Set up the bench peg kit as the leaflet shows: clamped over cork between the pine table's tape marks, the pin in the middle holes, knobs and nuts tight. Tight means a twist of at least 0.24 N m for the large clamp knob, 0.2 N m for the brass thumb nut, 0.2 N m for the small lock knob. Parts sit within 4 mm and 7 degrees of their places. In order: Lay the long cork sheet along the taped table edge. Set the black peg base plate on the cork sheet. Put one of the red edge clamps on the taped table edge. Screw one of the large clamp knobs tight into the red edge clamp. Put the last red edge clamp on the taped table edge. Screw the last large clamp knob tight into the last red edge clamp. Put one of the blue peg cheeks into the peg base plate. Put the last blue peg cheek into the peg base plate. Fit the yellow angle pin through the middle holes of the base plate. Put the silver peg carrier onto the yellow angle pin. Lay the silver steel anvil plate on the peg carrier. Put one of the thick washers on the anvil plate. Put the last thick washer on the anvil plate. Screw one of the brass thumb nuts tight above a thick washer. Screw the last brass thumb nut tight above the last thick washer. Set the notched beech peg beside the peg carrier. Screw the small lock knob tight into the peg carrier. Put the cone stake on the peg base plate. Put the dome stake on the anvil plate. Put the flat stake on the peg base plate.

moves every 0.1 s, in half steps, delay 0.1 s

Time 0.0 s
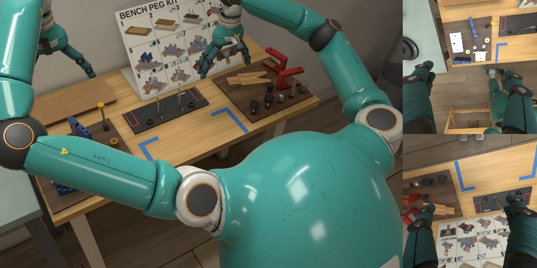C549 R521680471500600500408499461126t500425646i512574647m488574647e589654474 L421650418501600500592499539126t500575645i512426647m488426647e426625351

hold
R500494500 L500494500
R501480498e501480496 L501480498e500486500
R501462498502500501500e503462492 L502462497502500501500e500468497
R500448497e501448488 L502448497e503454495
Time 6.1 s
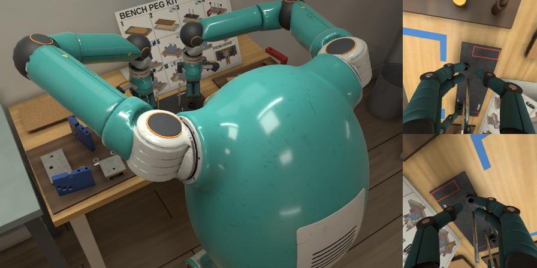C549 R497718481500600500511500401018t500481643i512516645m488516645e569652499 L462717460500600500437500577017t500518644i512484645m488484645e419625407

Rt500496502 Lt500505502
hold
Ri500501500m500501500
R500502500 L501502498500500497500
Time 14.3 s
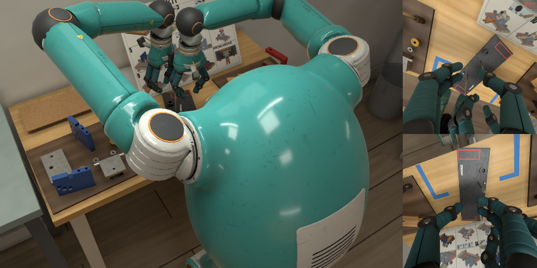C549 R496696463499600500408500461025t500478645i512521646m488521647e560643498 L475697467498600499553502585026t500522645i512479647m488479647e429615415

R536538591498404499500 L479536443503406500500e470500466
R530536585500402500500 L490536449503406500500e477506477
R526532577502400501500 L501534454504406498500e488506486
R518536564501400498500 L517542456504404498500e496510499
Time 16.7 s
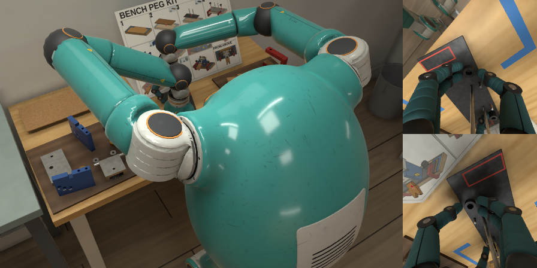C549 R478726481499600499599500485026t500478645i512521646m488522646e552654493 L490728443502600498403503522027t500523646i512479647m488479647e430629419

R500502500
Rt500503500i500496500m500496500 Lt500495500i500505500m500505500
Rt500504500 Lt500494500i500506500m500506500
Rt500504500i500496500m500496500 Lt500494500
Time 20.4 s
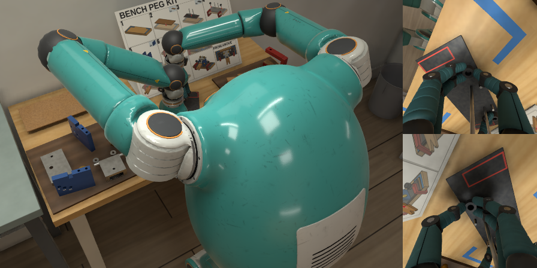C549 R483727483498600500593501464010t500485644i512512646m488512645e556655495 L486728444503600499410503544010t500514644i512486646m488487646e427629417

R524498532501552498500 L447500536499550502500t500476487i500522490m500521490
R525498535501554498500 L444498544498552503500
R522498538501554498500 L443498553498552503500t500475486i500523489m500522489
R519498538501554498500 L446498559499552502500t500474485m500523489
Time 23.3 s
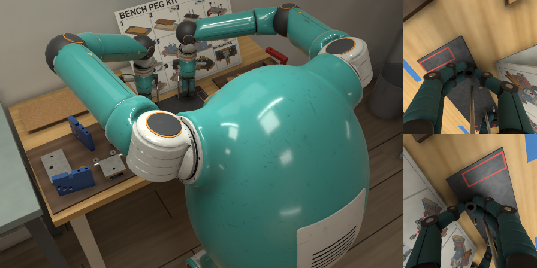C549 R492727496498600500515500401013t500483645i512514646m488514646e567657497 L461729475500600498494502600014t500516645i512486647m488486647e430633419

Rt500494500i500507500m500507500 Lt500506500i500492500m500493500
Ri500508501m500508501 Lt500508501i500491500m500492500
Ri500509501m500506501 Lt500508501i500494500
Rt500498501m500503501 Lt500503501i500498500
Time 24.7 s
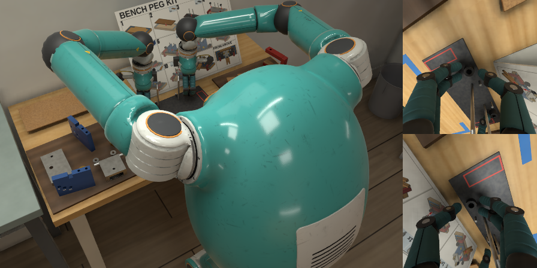C549 R493722496499600501514501401031t500476645i512526647m488523647e568655498 L460724474499600498494502600029t500523645i512477646m488478647e429630418

R500466500i500497499 L500466500
R500486500
hold
hold
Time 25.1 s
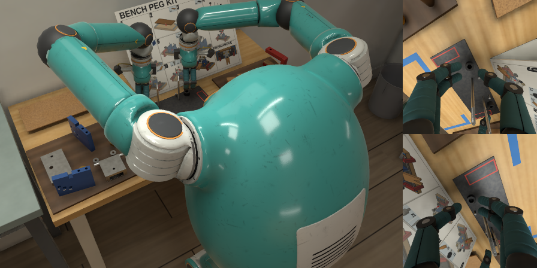C549 R493717496499600501514501401030t500476645i512523647m488523647e569651499 L460718474499600498494502600029t500523645i512477646m488478647e428626417

hold
Rt500497501i500503501m500503501
Rt500484504i500516504m500516504
Rt500465504i500530504m500530504
Rt500458500i500543500m500543500
Rt500464496m500533497
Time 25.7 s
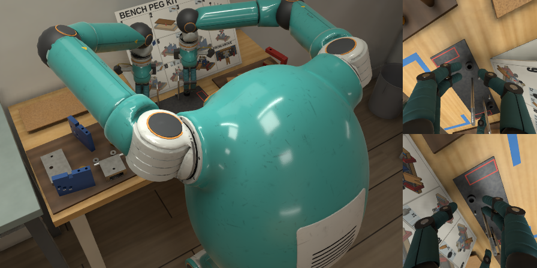C549 R493717496499600501514501401046t500468648i512531649m488531649e568651499 L460718474499600498494502600029t500523645i512477646m488478647e428626417

Ri500524495m500524495
Rt500490497
Ri500506498
Rt500496498
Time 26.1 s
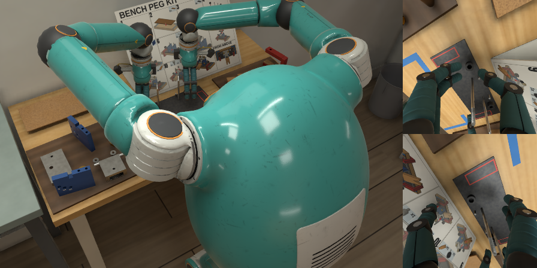C549 R493717496499600501514501401126t500427646i512571647m488572647e568651499 L460718474499600498494502600029t500523645i512477646m488478647e428626417

Rt500498498i500499500m500499500
R510492500500492500500t500508499i500490500m500490500 L487490498500498500500
R526480499500482500500t500512500i500487500m500488500 L468472497500492500500
R546464494498472499500t500513501i500488500m500489500 L446452496501486498500
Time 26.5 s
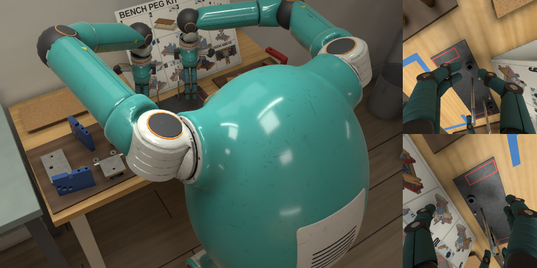C549 R494716496499600501515501401126t500426645i512573647m488573647e569651499 L460718474499600498494502600029t500523645i512477646m488478647e427626416

R563450491498462499500t500509500i500489500m500489500 L429436493501484498500
R571442489500452500500t500507500i500488500m500488500 L417430493500480500500
R580438488500448497500t500506500i500488500m500489500 L410434492500478500500
R584434489500446497500t500506500i500488499m500489500 L404446493502478501500
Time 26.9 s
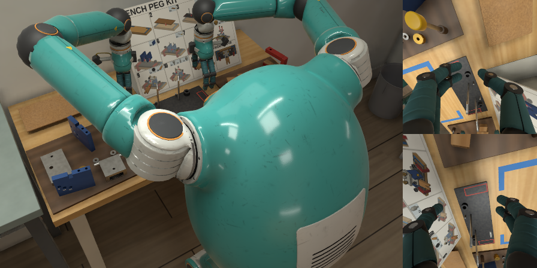C549 R507706495499600501543501410097t500441646i512555647m488555647e582645501 L444705473500600498481502598029t500523645i512477646m488478647e421619408

R584432489498446499500t500507500i500488494m500488495 L400462493503478500500t500501500m500499499
R582436487497448498500t500508500i500488489m500488491 L395484492501478498500t500509500i500491500m500491499
R577440488497450498500t500508500i500488486m500487485 L391506491500478500500t500518500i500483500m500482500e487512484
R565450492498458499500t500509496i500489489m500489488 L394522494500478500500t500524500i500476500m500475500e491520491
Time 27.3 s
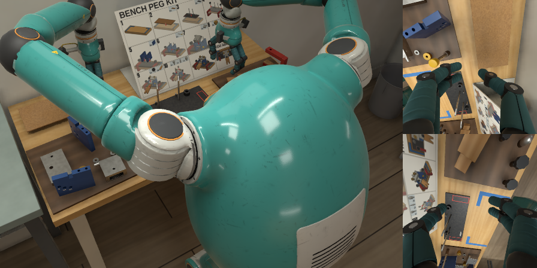C549 R525691492499600501575501434073t500449646i512539641m488540643e600635500 L422696472501600500465501594032t500525645i512476646m488476646e416617400

R548462495498468499500t500509492i500490494m500490492 L410530495502480501500t500527500i500473500m500472500
R530478496498480499500t500509489i500491498m500490497 L435540495502484501500t500528500i500472500m500472500
R511490498t500512487i500494499m500494499 L461544497502488501500t500527500i500473500m500472500
Rt500511491m500496500 L481538499t500518500i500483500
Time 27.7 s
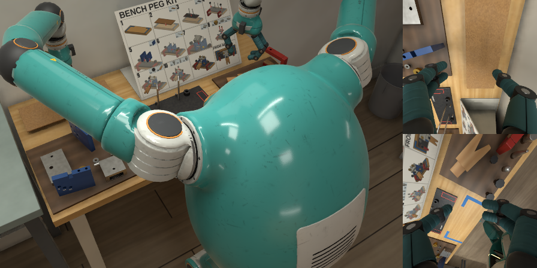C549 R536683491499600500589501454051t500459641i512527631m488528631e611629497 L404702470500600500452500588084t500551646i512451647m488450647e414623399

Rt500509495m500498500 L494518501t500508500i500489499
Rt500506498i500499500 Lt500505499m500497499
Rt500505500 Lt500502499
L500500500500498500500
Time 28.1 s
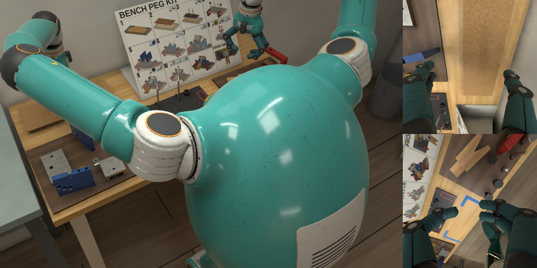C549 R536683490500600500589500455034t500472630i512523630m488523630e611628497 L400708470500600500449500586126t500573646i512428647m488427647e414626400

B505500500
B515500500
B524500500
B524500500
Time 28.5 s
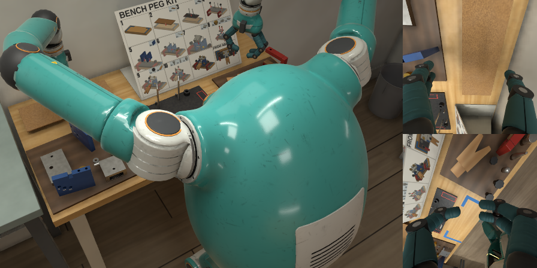C549 R536682492499600500589501455029t500476630i512522630m488523630e610628499 L399707472500600501448499585126t500575645i512427647m488426646e413626402

B513500500
hold
hold
R503496495
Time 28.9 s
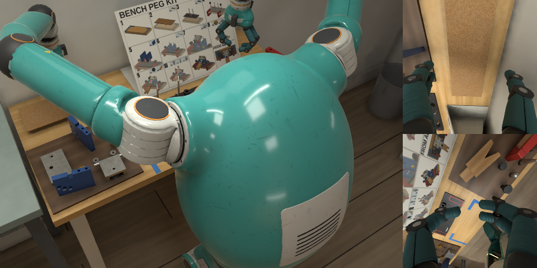C549 R531683500500600499589500455029t500476630i512522630m488523630e606629505 L395709479501600500448501586126t500575645i512427647m488426646e409626408

hold
hold
hold
hold
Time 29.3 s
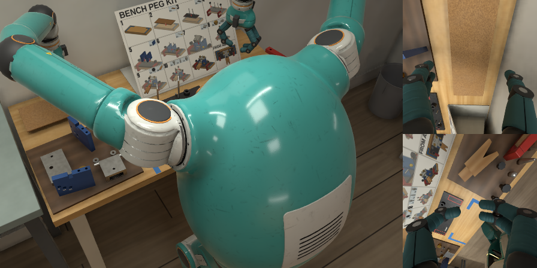C549 R532683498500600500589500455029t500476630i512522630m488523630e607629504 L395708478500600500448500585126t500575645i512427647m488426646e410626407

hold
hold
L499522502
L500544503
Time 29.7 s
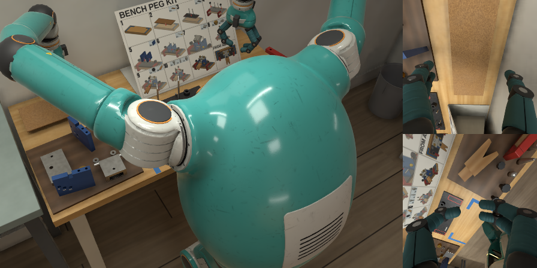C549 R532683498500600500589500455029t500476630i512522630m488523630e607628504 L396708478500600500448500585126t500575645i512427647m488426646e410626407

L499566504498500499500
L498574503
L499568502
L499552502501500498500
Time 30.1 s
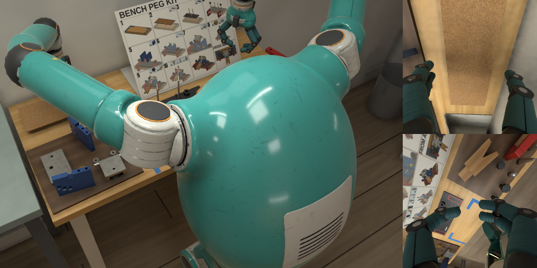C549 R532683498500600500589500455029t500476630i512522630m488523630e607629504 L395721478501600499448501585126t500575645i512427647m488426646e411634411

L500534503
L500522500
L500510500
L500504500
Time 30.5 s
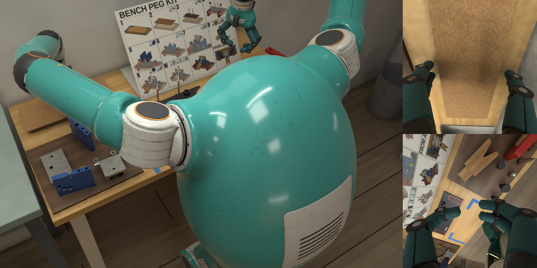C549 R532683498500600500589500455029t500476630i512522630m488523630e607628504 L395729478502600500448501585126t500575645i512427647m488426646e412640412

hold
Lt500495500i500504500m500505500
Lt500494500i500505500m500506500
Li500505500m500505500
Lt500496500i500504500m500505500
Lt500497500i500505500m500505500
Lt500497500m500505500
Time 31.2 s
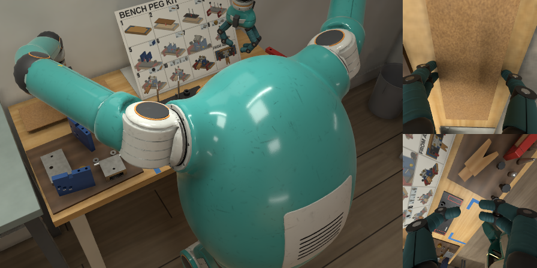C549 R532683498500600500589500455029t500476630i512522630m488523630e607628504 L395730478502600500448501585117t500568645i512433647m488434647e413640412

Lt500497500i500504500m500505500
Lt500501500i500504500m500505500
Li500499500m500501500
Lt500494502i500503501m500503501
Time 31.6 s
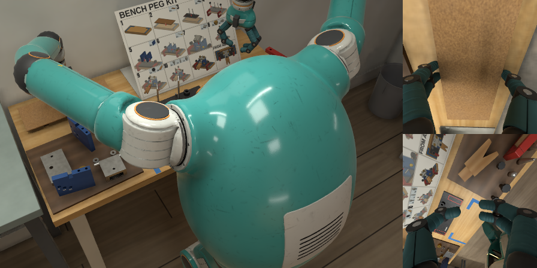C549 R532683498500600500589500455029t500476630i512522630m488523630e607628504 L395730478502600500448501585113t500567645i512437647m488438646e413640412

Lt500487503i500507502m500506502
Lt500483503i500511502m500511502
hold
L500496500i500512501m500512501
L500476500
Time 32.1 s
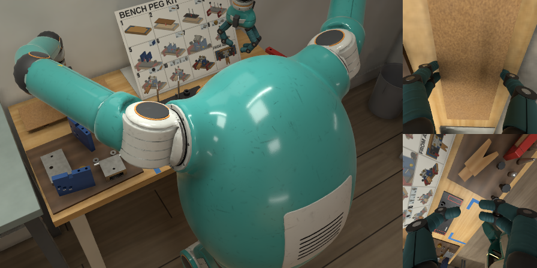C549 R532683498500600500589500455029t500476630i512522630m488523630e607628504 L395730478502600500448501585110t500565646i512438647m488438647e413640412

L500448500
L504420498i500511502
L508402496
L524402490
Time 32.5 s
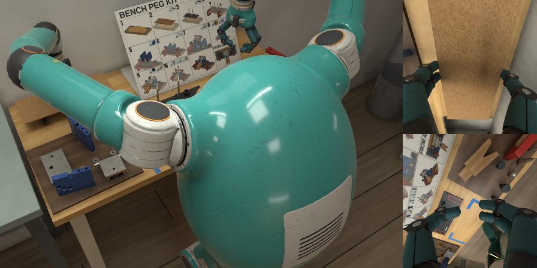C549 R532683498500600500589500455029t500476630i512522630m488523630e607628504 L396719478502600500448501585110t500566646i512438647m488439647e411634410

R500500500 L542414483
L563430474e492438467
L581446469500500500500
L596456465
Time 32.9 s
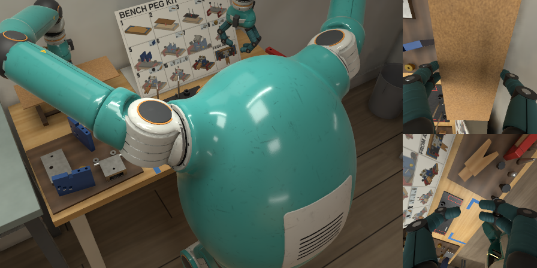C549 R532683498500600500589500455029t500476630i512522630m488523630e607628504 L404700475501600500448501586110t500565646i512438647m488438647e408620403

L604464461
L607468460
L608476462
L607486463500500500500
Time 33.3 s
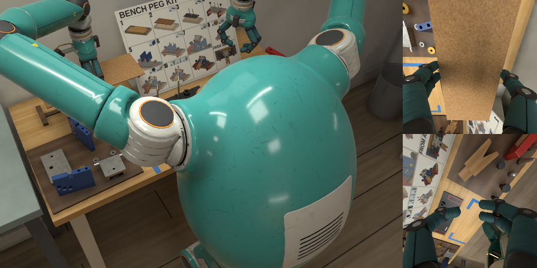C549 R532683498500600500589500455029t500476630i512522630m488523630e607628504 L427691467501600500448500586110t500565646i512438647m488438647e408610397

L606498465e517476517
L602512467
L600524470
L598536472500500500500
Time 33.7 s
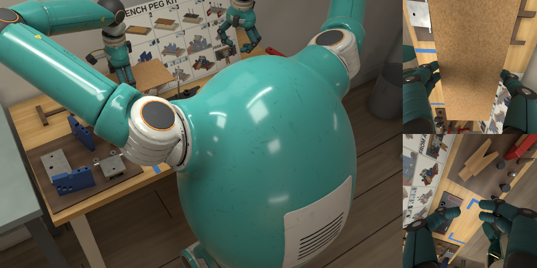C549 R532683498500600500589500455029t500476630i512522630m488523630e606629504 L450690459500600500448500585110t500565646i512438647m488438646e411606400

L597546473
L596558475
L595568477
L592572477e553536577
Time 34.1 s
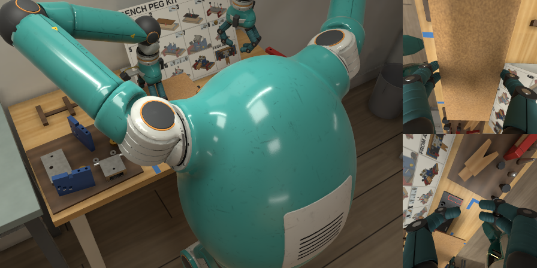C549 R532682498500600500589500455029t500476630i512522630m488523630e607628504 L471700453500600500448500585110t500565646i512438647m488438647e417608412

L592574477e563542577
L588570479
L583566480502500501500
L569556483
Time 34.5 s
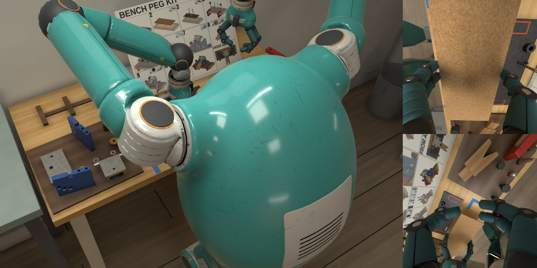C549 R532682498500600500589500455029t500476630i512522630m488523630e607628504 L489714448500600499448501585110t500565646i512438647m488438646e430618429

L551540487501500498500
L526520494
hold
hold
